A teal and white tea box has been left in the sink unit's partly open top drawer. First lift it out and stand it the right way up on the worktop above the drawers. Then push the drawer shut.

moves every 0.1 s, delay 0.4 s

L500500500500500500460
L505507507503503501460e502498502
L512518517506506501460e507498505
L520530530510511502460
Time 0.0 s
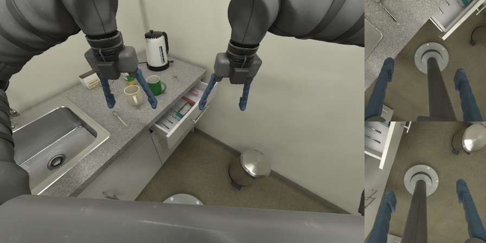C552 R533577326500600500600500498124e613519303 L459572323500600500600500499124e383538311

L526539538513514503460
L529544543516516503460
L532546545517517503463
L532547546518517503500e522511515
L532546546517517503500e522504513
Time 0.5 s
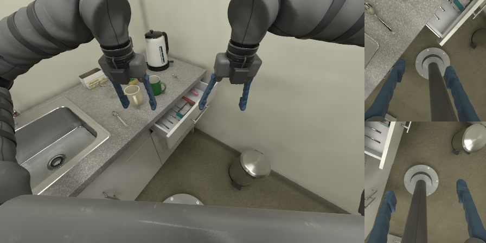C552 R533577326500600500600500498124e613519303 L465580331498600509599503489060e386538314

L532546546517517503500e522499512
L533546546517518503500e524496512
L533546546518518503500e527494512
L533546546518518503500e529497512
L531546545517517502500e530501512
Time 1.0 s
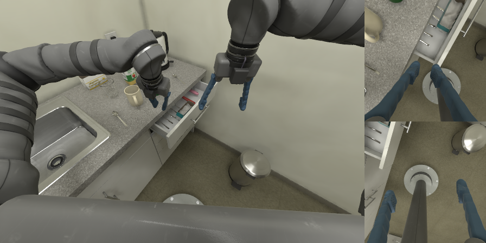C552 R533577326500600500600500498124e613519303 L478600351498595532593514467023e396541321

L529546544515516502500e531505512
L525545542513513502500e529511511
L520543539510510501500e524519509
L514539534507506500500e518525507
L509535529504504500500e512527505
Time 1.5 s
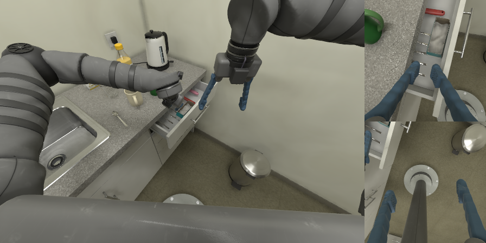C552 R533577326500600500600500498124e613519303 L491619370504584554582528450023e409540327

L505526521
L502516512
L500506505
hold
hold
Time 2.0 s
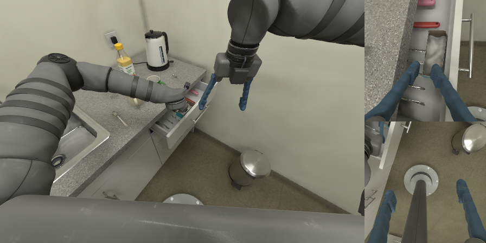C552 R533577326500600500600500498124e613519303 L497635384508579561576534445023e418549330

hold
L503508509
L505516517501501501500
L506522524501501502500
L506522524502501503500
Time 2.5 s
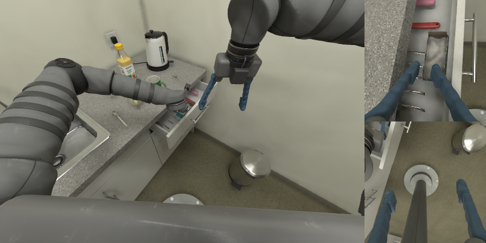C552 R533577326500600500600500498124e613519303 L497637385508579561576535445023e418551330

L505521521
L504519518
L502519516
L502517514e509511500
L501512510e507506500
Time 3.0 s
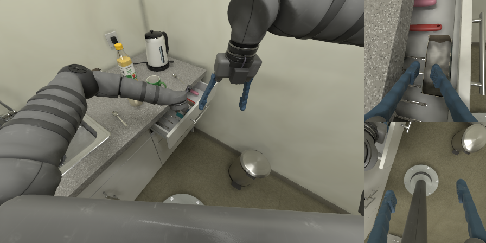C552 R533577326500600500600500498124e613519303 L500645393507578562575537445023e424556331

Le503501500
hold
hold
L500500500500501500477
hold
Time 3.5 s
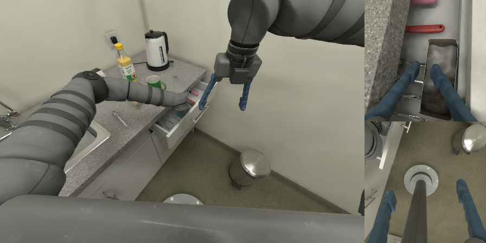C552 R533577326500600500600500498124e613519303 L500651399506578562575538445023e428560331

hold
hold
hold
L501501499500500500500
L501500498
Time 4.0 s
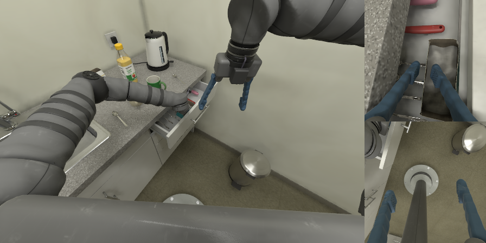C552 R533577326500600500600500498124e613519303 L500651399507578562574538445018e427560331

L500490499
L499476499
L499463500499501499500
L499454501498500497500
L499446501496500495500
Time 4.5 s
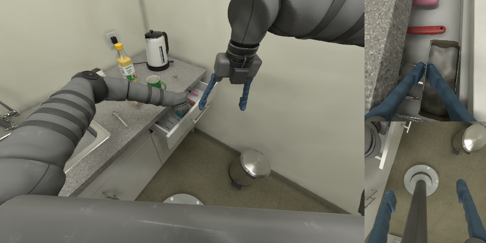C552 R533577326500600500600500498124e613519302 L500650399507578562575537445004e427560331

L501439500495500494500
L500435500494499493500
L501436499494500492500
L501443500495500493500
L501454500496500494500e487482494
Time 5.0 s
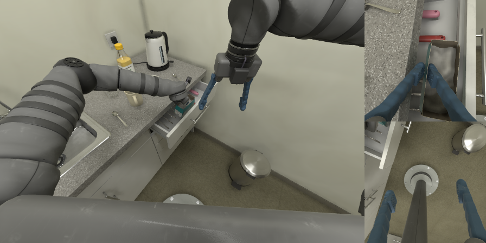C552 R533577326500600500600500498124e613519302 L500631399511579560576532444004e421547330

L501471500
hold
hold
hold
hold
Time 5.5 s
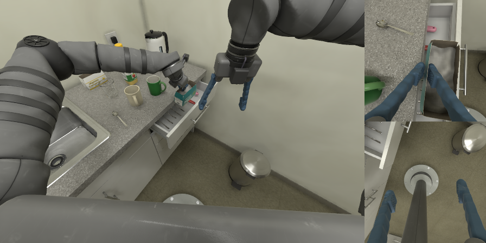C552 R533577326500600500600500498124e613519303 L500609399518582554578521442004e415537328

R498514504501502505460 L495500506500494500500
R495529508502505510460 L489500512499488499500
R494545512502508516460 L483500519499482499500
R492552515503510520500 L479500523499478499500
R491556516503510522460 L477500524500477499500
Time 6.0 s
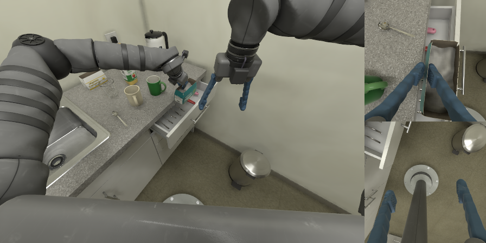C552 R533577326499600500600501498124e613520303 L500608399518582555579521443004e415536328

R492558516504511522460 L478499525500476499500
R491558516504510522460 L477499524500476499500
R491558517504511522460 L477499524499475499500
R492558517504511523460 L477500524499475499500
R492557517504511523467 L477500524499475499500
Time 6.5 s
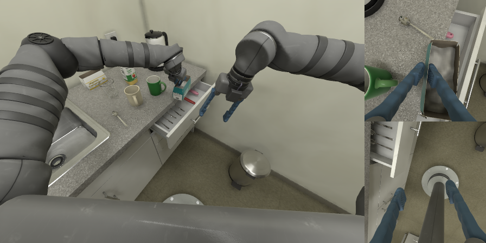C552 R529599332473596505595527486073e625543299 L491608408502582557593519469004e420536329

R492557517504511523500 L477500524500476500500
R492557517504511522500 L477500524500476500500
R492558518504511522500 L478501523500477499500
R491558519505511522500 L480502520500479499500
R487557520504510520500 L484507516500484499500
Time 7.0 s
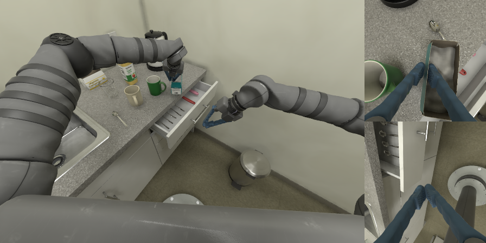C552 R526623339446583516579556474000e633566287 L482608418483583553598518504004e430537331

R482553522504509517500 L489512511500488500500
R477547524503507512500 L494516506
R474541524502505508500 L497518503
R473533523502503505500 L499512501501499500500
R475526520
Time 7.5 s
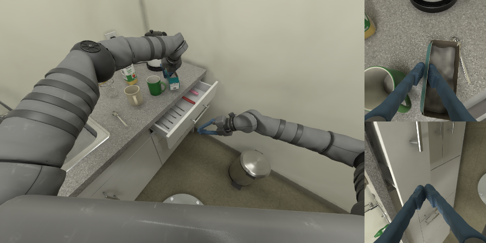C552 R521647347428563528555577467000e632586279 L474610427470584545594517531004e443542332

R483517514
hold
hold
hold
hold
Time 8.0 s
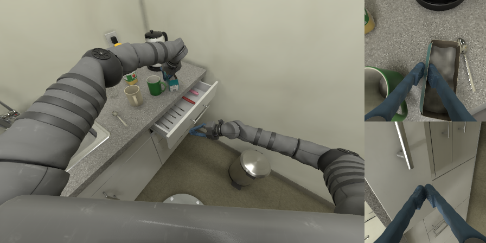C552 R510660356424556532547582467000e621598284 L473614427469584545593517534004e445545332

L500503500500500500526
R500500500
hold
hold
hold
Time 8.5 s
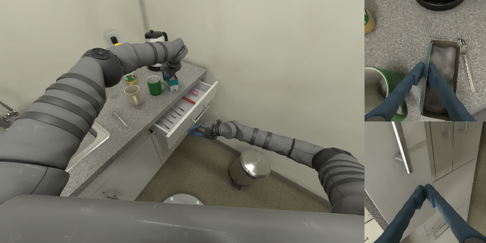C552 R510661356424556533547582467000e620598284 L473614427469584545593516534004e444545332

hold
L501497499
L504485498
L507472496
L510461494
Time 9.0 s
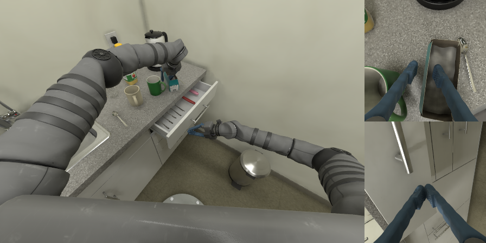C552 R510661356424556533547582467000e620598284 L473615427469584545593517534032e444545332

L514459490
L521460482
L529462472e504473495
L536465465
L537467463
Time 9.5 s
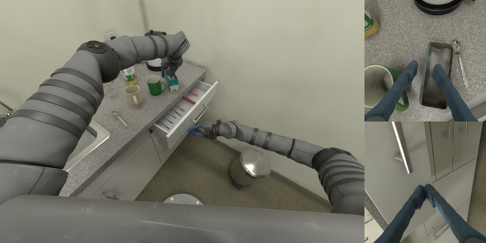C552 R510661356424556533547582467000e620598284 L476604426469584545593516534032e445538331

L532471467
L526477473
L516486483
hold
hold
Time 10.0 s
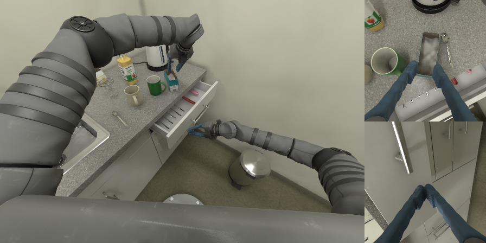C552 R510661356424556533547582467000e620598284 L490589412469583546593516534032e446527329

hold
hold
R491500507
R482500513
R473500519
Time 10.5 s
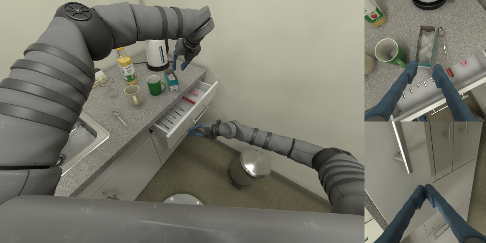C552 R510661356424556533547582467000e620598284 L494586408469584545593517534032e448523328

R470500522
R466500524
R461500528
R458499530
R458499530
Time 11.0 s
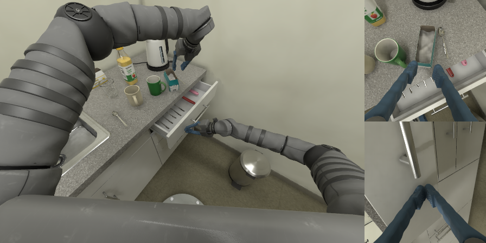C552 R503661361424556532547582467000e614600290 L494586408469584545593517534032e448523328

R458499530
R459499529
R464499526
R471500521
R478500516
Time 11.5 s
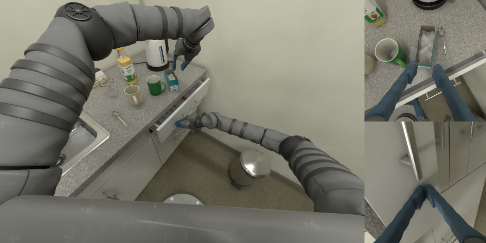C552 R486661373424557532547582467000e598602300 L493586408469584545593517534032e448523328

R483500512
R486500511
R487500510
R491500507
R495500503
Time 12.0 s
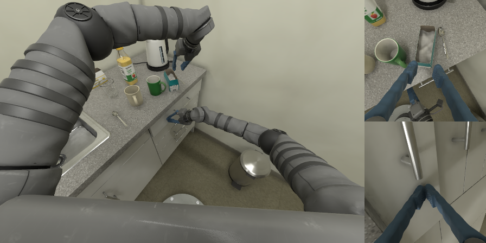C552 R474661382424557533547582467000e584602306 L494586408469584545593517534032e448523328

hold
hold
R511498492500500500530
R524495483
R539494472
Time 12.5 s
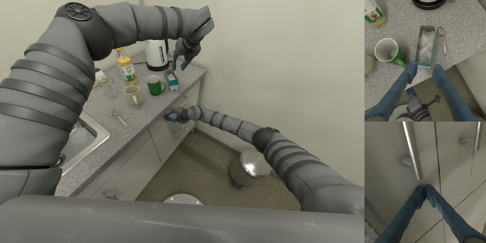C552 R471661384424557533547582467000e580602308 L494586408469584545593517534032e448523328

R545492468
R542493469
R536493473
R523496482
R512498491
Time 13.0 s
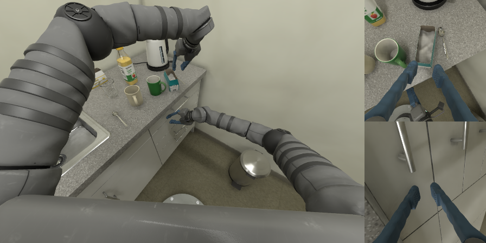C552 R481659377425557533547582467030e593601303 L494586408469584545593516534032e448523328

hold
hold
hold
hold
hold
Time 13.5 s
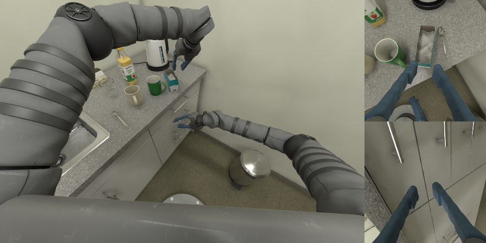C552 R491657370424556533547582467030e604600298 L494586408469584545593516534032e448523328

hold
hold
hold
hold
hold
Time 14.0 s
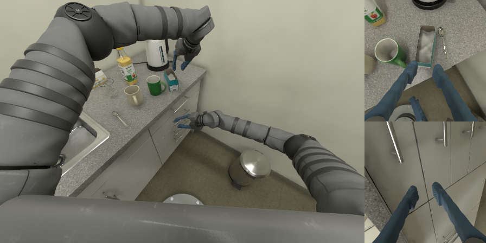C552 R491657370424557533547582467030e604600298 L494586408469584545593517534032e448523328

hold
hold
hold
hold
hold
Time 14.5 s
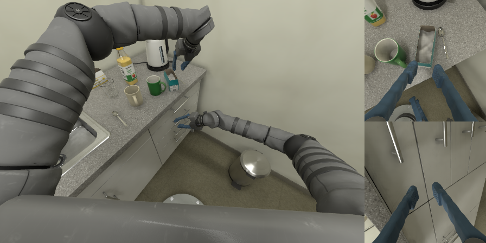C552 R491657370424557533547582467030e604600298 L494586408469584545593517534032e448523328

hold
hold
hold
hold
hold
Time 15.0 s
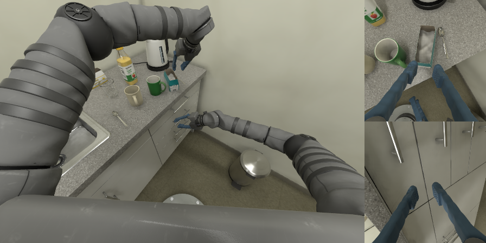C552 R491657370424557533547582467030e604600298 L494586408469584545593517534032e448523328

done
